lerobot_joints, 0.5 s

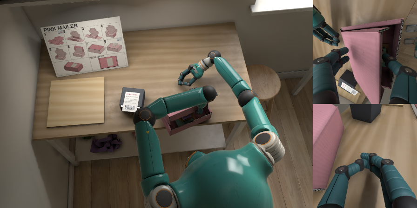R joints 68 37 -20 46 99 -85 4, 622 -164 831, 1 82 -57, 100 -2 0, 0, tips 0 2 141, 12 -2 143, -12 -1 143. L joints 115 15 -79 88 76 -87 86, 448 -146 922, 32 0 -95, -93 20 -32, 78, tips 0 50 145, 12 -46 146, -12 -46 147. Torso joints 435. Base. Camera -83 288 2286, 40 -17 -90, -44 -90 -3
{"right_j1.pos": 67.8, "right_j2.pos": 37.2, "right_j3.pos": -19.8, "right_j4.pos": 45.9, "right_j5.pos": 98.9, "right_j6.pos": -85.2, "right_j7.pos": 4.1, "right_grip.pos": 0, "right_thumb_x.pos": 0.0, "right_thumb_y.pos": 2.5, "right_thumb_z.pos": 141.0, "right_index_x.pos": 11.5, "right_index_y.pos": -1.7, "right_index_z.pos": 143.5, "right_middle_x.pos": -11.5, "right_middle_y.pos": -0.6, "right_middle_z.pos": 143.4, "left_j1.pos": 115.4, "left_j2.pos": 14.8, "left_j3.pos": -79.5, "left_j4.pos": 87.5, "left_j5.pos": 76.0, "left_j6.pos": -86.9, "left_j7.pos": 86.5, "left_grip.pos": 62, "left_thumb_x.pos": 0.0, "left_thumb_y.pos": 49.6, "left_thumb_z.pos": 145.2, "left_index_x.pos": 11.5, "left_index_y.pos": -46.0, "left_index_z.pos": 146.4, "left_middle_x.pos": -11.5, "left_middle_y.pos": -46.0, "left_middle_z.pos": 146.6, "t1.pos": 435.4, "forward.pos": 0.0, "left.pos": 0.0, "turn_left.pos": 0.0}

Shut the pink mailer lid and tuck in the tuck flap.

{"right_j1.pos": 67.8, "right_j2.pos": 37.2, "right_j3.pos": -19.8, "right_j4.pos": 45.8, "right_j5.pos": 98.9, "right_j6.pos": -85.2, "right_j7.pos": 4.1, "right_grip.pos": 0, "right_thumb_x.pos": 0.0, "right_thumb_y.pos": 23.3, "right_thumb_z.pos": 125.5, "right_index_x.pos": 11.5, "right_index_y.pos": -19.7, "right_index_z.pos": 132.7, "right_middle_x.pos": -11.5, "right_middle_y.pos": -18.3, "right_middle_z.pos": 132.6, "left_j1.pos": 115.5, "left_j2.pos": 14.1, "left_j3.pos": -82.6, "left_j4.pos": 92.5, "left_j5.pos": 69.4, "left_j6.pos": -86.7, "left_j7.pos": 93.3, "left_grip.pos": 60, "left_thumb_x.pos": 0.0, "left_thumb_y.pos": 46.6, "left_thumb_z.pos": 145.2, "left_index_x.pos": 11.5, "left_index_y.pos": -46.3, "left_index_z.pos": 146.4, "left_middle_x.pos": -11.5, "left_middle_y.pos": -46.4, "left_middle_z.pos": 146.3, "t1.pos": 435.3, "forward.pos": 0.1, "left.pos": 0.0, "turn_left.pos": 0.0}
